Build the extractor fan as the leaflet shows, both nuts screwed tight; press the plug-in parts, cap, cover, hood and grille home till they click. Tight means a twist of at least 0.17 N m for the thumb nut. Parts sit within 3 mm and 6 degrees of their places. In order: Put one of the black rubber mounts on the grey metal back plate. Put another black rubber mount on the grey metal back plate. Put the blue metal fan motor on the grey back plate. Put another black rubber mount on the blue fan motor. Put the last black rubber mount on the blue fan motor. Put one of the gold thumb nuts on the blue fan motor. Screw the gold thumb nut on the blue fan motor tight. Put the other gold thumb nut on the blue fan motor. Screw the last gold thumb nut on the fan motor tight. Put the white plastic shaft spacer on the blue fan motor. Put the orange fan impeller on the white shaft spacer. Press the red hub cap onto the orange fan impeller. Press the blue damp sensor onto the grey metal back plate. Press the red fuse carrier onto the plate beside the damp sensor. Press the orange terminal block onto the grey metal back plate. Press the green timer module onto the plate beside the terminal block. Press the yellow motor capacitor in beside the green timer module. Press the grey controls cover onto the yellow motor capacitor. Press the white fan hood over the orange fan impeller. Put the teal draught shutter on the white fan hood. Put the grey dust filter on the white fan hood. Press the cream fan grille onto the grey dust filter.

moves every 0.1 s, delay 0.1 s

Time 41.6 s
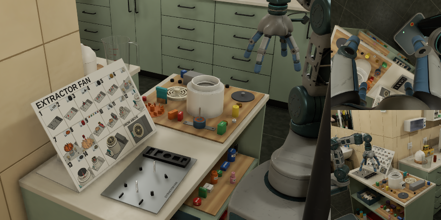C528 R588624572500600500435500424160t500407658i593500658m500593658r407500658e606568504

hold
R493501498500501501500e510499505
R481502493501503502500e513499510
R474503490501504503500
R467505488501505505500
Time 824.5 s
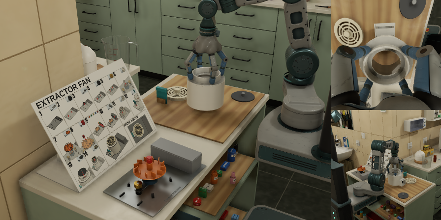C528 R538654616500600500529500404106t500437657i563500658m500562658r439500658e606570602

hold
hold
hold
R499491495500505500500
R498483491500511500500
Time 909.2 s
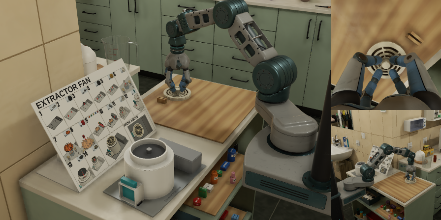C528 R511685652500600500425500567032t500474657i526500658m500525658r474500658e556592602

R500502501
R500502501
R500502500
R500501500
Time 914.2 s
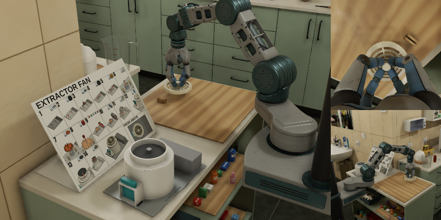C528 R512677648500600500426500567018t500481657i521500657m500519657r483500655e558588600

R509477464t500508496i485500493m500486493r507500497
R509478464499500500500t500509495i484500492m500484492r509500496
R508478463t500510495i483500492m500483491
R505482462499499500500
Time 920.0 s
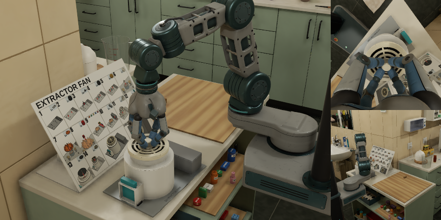C528 R487656500500600500415499553018t500482656i521500657m500519657r483500655e546571535

R500501500i487501494m499488494r504501498
R500501500i487501494m499488494r504501498
R500501500i487501494m499488494r504501498
R500502500i487501494m499488494r504501498
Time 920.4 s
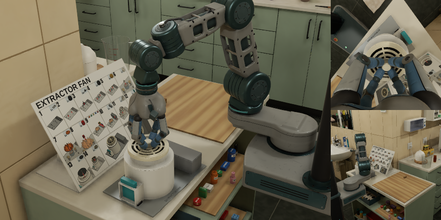C528 R486656499500600500415499553019t500481657i521500657m500519657r483500655e546572535

Ri487501494m499488494r504501498
R501501501i487501494m499488494r504501498
R501501501i487501494r504501499
R500501500i487501494m499488494r504501499
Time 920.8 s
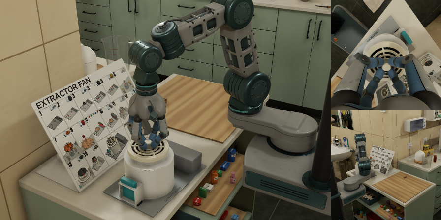C528 R487657500500600500415499553019t500481657i521500657m500519657r483500655e546572535

R500501500i487501494m499488494r504501498
R500501500i487501494m499488494r504501498
R500501500i487501494m499488494r504501498
R500502500i487501494m499488494r504501498
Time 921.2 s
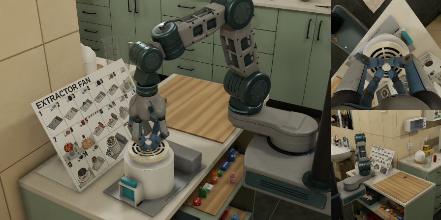C528 R487658499499600500415499553019t500481657i521500657m500519657r482500655e546572535

Ri487501494m499488494r504501498
R500503501t500506497i485501493m499486493r506501497
Rt500508497i484501492m499485493r508501497
R500503501t500509496i482501491m499483491r509501496
R500504501i482501491m499483491r509501496
Ri482501491m499483491r509501496
R500500500i482501491m499483491r509501496
Ri482501491m499484492r509501496
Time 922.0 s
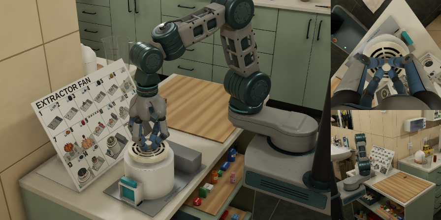C528 R487658499499600500415499553018t500482657i521500657m500519657r483500655e546572535

Ri482501491m499483491r509501496
Ri482501491m499483491r509501496
Ri482501491m499483491r509501496
Ri482501491m499483491r509501495
R500500501t500505498i487501494m499488494r504501498
Ri487501494m499488494r504501498
R500500500i487501494m499488494r504501498
Ri486501494m499487494r505501498
R500499500i487501494m499488494r505501498
Ri487501494m499488494r505501498
Ri487501494m499488494r505501498
R501498500i487501494m499488494r505501498
Ri487501494m499488494r505501498
R500500500t500506497i485502493m499486493r507501497
Rt500507497i484502492m498485493r507502496
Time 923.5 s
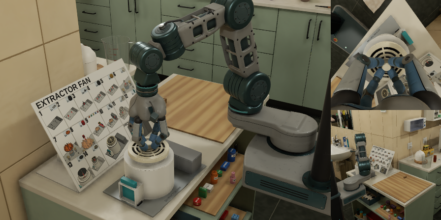C528 R487658499500600500415499553018t500481657i521500657m500519657r483500656e546572535

Ri484502492m498486493r507502496
Ri484502492m498486493r507502497
Ri485502492m498486493r507502497
Ri485502492m498486493r507502497
Rt500506498i487501494m499488494r506501497
Rt500502499i494501498m499495498r503501499
Rt500499500i501500500m500501500r499500500
Rt500497500i503500500m500503500r497500500
Rt500495500i504500500m500504500r495500500
Rt500491500i508500500m500509500r490500501
Ri506500500r492500501
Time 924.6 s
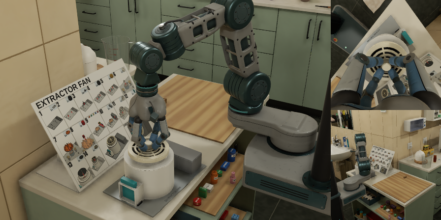C528 R487658499500600500415499553026t500477657i525500657m500523657r479500656e546572535

Rt500494500m500505500r494500501
Rt500498500
hold
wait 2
R501491500
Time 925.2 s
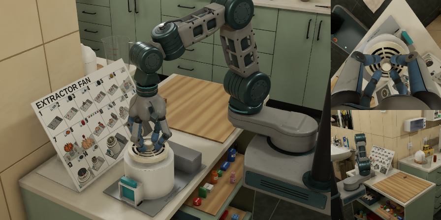C528 R487658499500600500415499553040t500470657i529500657m500529657r472500657e546572535

R501482500i501500500
R501478500
R501480500
R501488500
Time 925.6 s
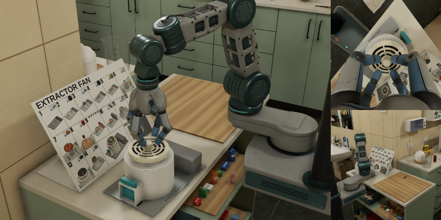C528 R487652499499600500415499553040t500470657i530500657m500529657r471500657e548571536

hold
R500500500
hold
R501499498t500493500i506500500m500507500r492500500
R503493489t500481500i518500500m500519500r480500500
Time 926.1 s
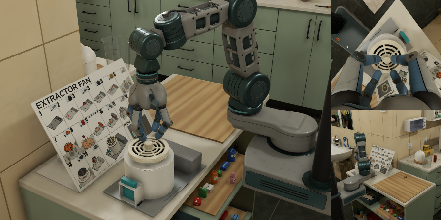C528 R487648499499600500415499553040t500470657i530500657m500529657r471500657e548571536

R506487478t500471500i529500500m500530500r470500500
R508484472t500466500i536500500m500536500r464500500
R508484472t500473500i529500500m500529500r471500500
R509484473
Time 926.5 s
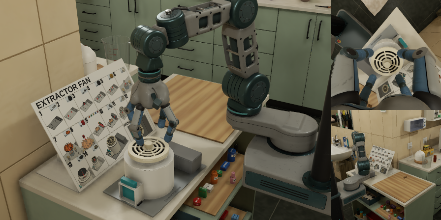C528 R489644491499600500415499553097t500441658i557500658m500557658r443500658e548570533

R509484473
R509484472
R508486474
R505492484
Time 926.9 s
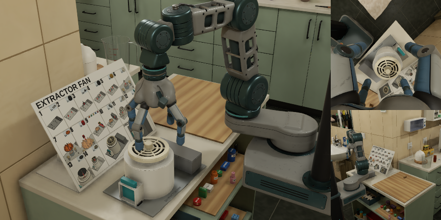C528 R493637480499600500415499553129t500425657i574500658m500574658r426500657e548570527

hold
hold
hold
hold
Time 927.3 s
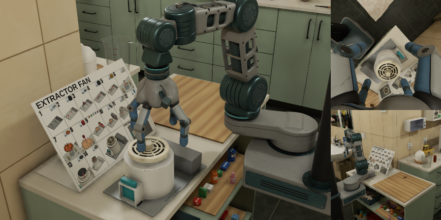C528 R494635476499600500415499553130t500425657i574500658m500574658r426500657e547571525

hold
hold
hold
hold
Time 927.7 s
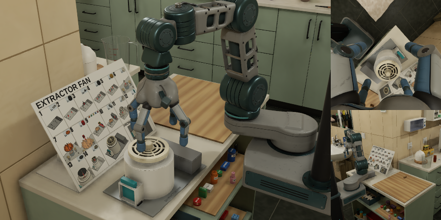C528 R494635476500600500415499553130t500425657i574500658m500574658r426500657e547571525

hold
hold
hold
hold
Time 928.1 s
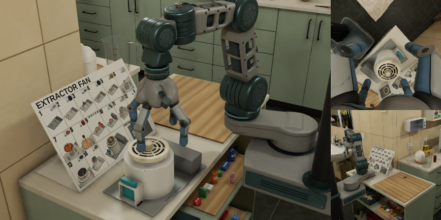C528 R494635476500600500415499553130t500425657i574500658m500574658r426500657e547571525

done
